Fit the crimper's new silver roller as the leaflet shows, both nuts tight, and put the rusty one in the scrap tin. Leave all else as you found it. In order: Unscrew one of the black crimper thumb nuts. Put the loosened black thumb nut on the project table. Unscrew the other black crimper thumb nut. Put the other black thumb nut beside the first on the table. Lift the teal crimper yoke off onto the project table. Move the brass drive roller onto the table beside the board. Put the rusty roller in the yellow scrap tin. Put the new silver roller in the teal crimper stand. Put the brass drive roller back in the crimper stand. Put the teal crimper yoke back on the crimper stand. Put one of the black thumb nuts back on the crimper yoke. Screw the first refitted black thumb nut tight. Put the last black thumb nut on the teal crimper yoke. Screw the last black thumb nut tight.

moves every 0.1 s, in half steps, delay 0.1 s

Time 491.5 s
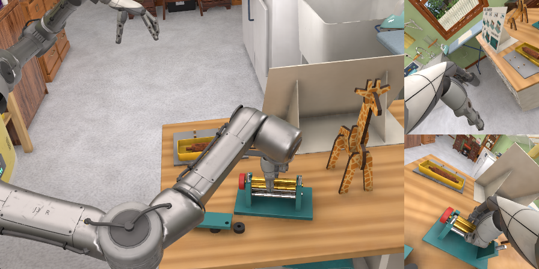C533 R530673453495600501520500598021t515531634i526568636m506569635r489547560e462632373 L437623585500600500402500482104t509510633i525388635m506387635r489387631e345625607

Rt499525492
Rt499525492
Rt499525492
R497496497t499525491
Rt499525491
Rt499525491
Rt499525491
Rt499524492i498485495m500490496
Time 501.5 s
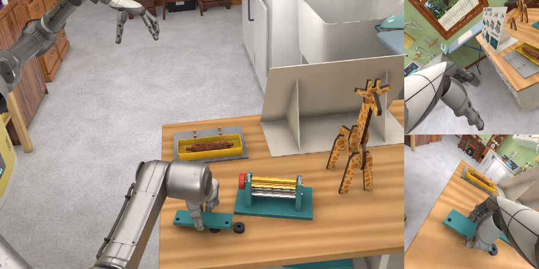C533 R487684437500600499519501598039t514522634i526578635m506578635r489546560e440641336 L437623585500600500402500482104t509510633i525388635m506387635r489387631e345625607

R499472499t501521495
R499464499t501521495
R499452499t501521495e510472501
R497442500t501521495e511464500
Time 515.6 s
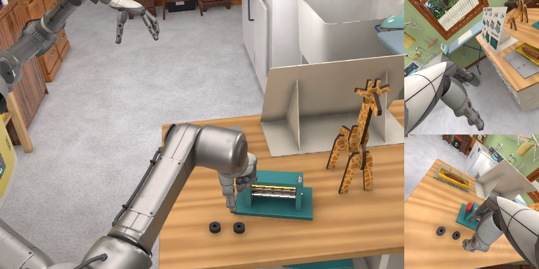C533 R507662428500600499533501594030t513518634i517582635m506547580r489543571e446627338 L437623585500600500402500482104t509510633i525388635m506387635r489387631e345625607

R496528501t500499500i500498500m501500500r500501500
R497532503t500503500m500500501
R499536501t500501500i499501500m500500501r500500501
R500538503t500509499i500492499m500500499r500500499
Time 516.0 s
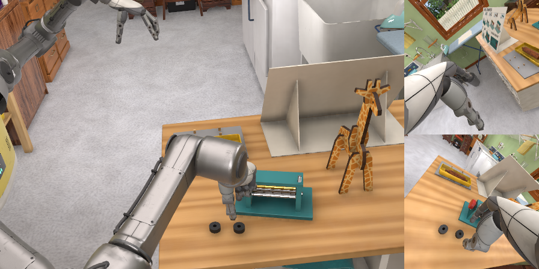C533 R507669429500600499533501594028t513519634i517579635m507547580r489544571e445631338 L437623585500600500402500482104t509510633i525388635m506387635r489387631e345625607

R500540503t500501500i499501500m501500500r500499500
R501540504t500501500i500501500m500500501
R501536504i500505501m500500501
R501532501i500502500
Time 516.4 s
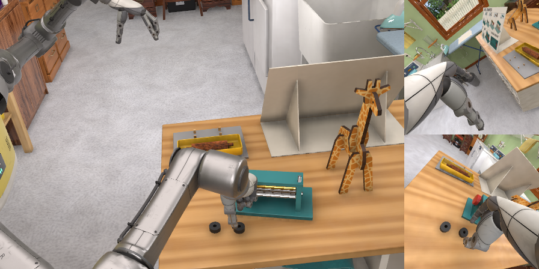C533 R508677430500600499533501594025t514521634i517579635m507547581r489543571e445636339 L437623585500600500402500482104t509510633i525388635m506387635r489387631e345625607

R499528499
R497524500
R497520500
R499514499
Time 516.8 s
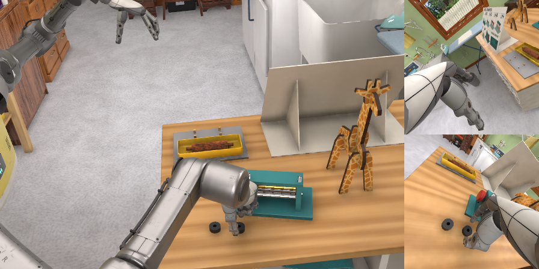C533 R508683430500600499533501594025t514522634i516580635m507547581r489543571e444639340 L437623585500600500402500482104t509510633i525388635m506387635r489387631e345625607

R499508499
hold
R499500499
hold
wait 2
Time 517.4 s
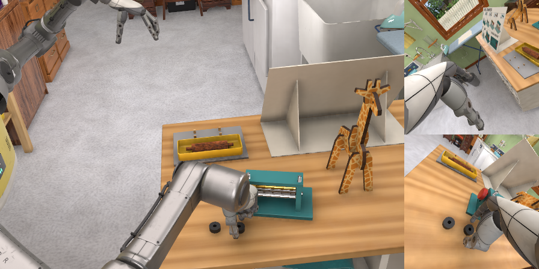C533 R508684430500600499533501594025t514522634i516580635m507547581r489543571e444640340 L437623585500600500402500482104t509510633i525388635m506387635r489387631e345625607

R499504499t501503500i500497500
R501508499t500503500m500500499
R501506499t501509499i501491499m500500497r500501498
Rt500501500i500499500m499500500r500501500
Rt500504500i500496500
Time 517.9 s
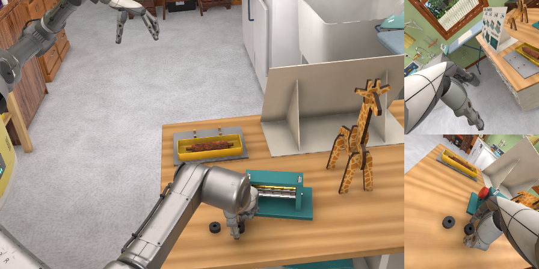C533 R508686430500600499533501594017t515527633i517574635m507547579r489544570e444640340 L437623585500600500402500482104t509510633i525388635m506387635r489387631e345625607

Rt499497501i499503501m500500502r500500501
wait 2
Rt500502500i500497500
Rt501506500i500493500
hold
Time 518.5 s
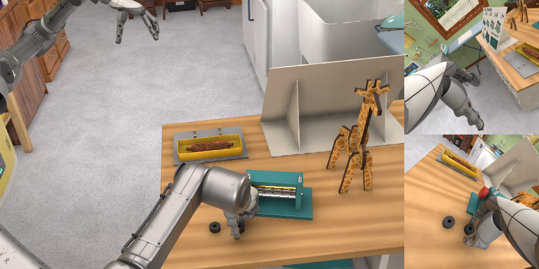C533 R508686430500600499533501594018t515526634i516575636m507547580r489544571e444640340 L437623585500600500402500482104t509510633i525388635m506387635r489387631e345625607

Rt501505500i500493500
Rt500499500i500497499
Rt500504499i501494498m500500499
Rt501509497i502490497m500500497r500500497
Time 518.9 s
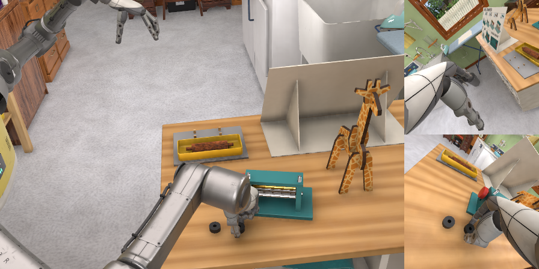C533 R508686430500600499533501594013t515529635i516570636m507547580r489544571e444640340 L437623585500600500402500482104t509510633i525388635m506387635r489387631e345625607

Rt501513496i501489497m500500496
Rt501512497r500500497
Rt501511497m500500497r500500497
Rt501511498i502489497m500500497r500500497
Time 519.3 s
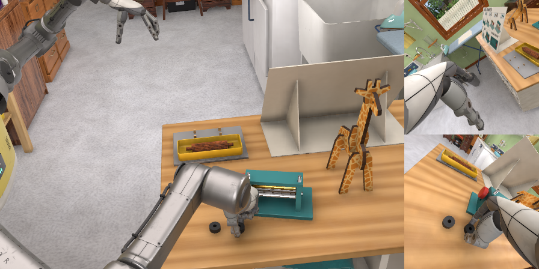C533 R508686430500600499533501594011t515531634i516569635m507547577r489544568e444640340 L437623585500600500402500482104t509510633i525388635m506387635r489387631e345625607

Rt501511498m500500497r500500497
Rt501511497m500500497r500501497
Rt501511497m500500497r500501497
Rt501511497m500500497r500501497
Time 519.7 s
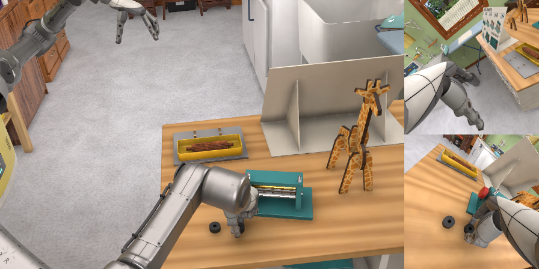C533 R508686430500600499533501594011t515531634i517569635m507547573r489545564e444640340 L437623585500600500402500482104t509510633i525388635m506387635r489387631e345625607

Rt500511497m500500497
Rt500511497m500500497r500501498
Rt501511497m500501498
R499490499t501511497r500501499
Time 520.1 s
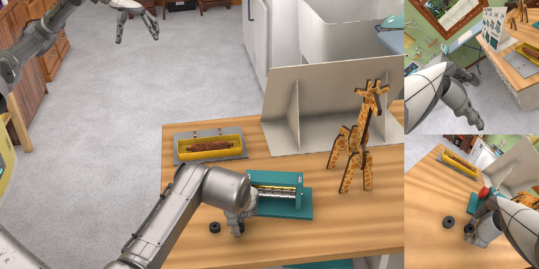C533 R508686430500600499533501594011t515531634i517569635m507547569r489546561e444640340 L437623585500600500402500482104t509510633i525388635m506387635r489387631e345625607

R500480500t501511497m500501499
R500470500t501511497
R500462500t501511498
R497450500t501511498
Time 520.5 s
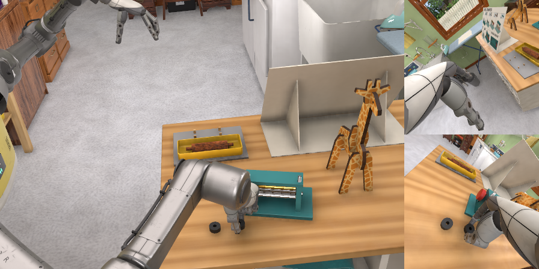C533 R509681430500600499533501594011t515531634i517569635m507548568r489546560e445638340 L437623585500600500402500482104t509510633i525388635m506387635r489387631e345625607

R497440503t501511497
R499436501
R500438497
R499438496e508462500
